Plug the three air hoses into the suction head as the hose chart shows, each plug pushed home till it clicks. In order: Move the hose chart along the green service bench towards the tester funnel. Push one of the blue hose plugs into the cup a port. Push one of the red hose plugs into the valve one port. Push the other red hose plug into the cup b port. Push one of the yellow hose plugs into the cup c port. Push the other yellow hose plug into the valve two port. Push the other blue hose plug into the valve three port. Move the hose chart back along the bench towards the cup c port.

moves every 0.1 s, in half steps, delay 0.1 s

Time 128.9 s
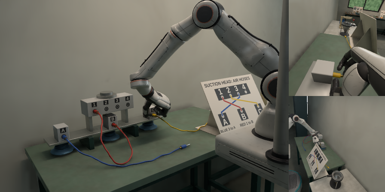C512 R513601578481589541592502538016t523541655i524594656m509562600r486558588l469555580e564481493

R515476476m500500503r500500503l501500502
R515476476m500500502r500500503l501500503
R513480480r500500503
R510486485500500500500l501500502
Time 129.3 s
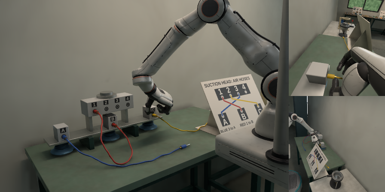C512 R516596573481589541592502538015t524541655i524593656m509562605r486558591l470555583e568476489

Rr500499502
R505496498
hold
hold
hold
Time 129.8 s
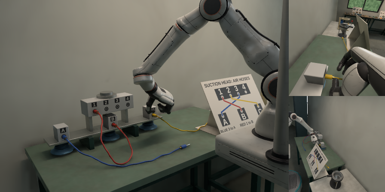C512 R516595572481589541592502538015t524541655i524593656m509562605r486557594l470555585e569475488

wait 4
R521488500499504502500
R540480501499510502500
R559482504501514503500
R570494506500518500500
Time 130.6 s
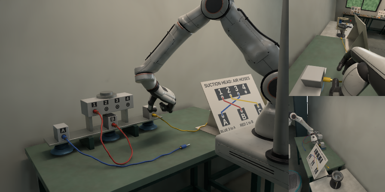C512 R520593572481589541594503535015t524541655i524593656m509562605r486557594l470555585e572473488

R574506510501520498500
R570518513501520498500
R557520512501516498500
R539516507501510498500
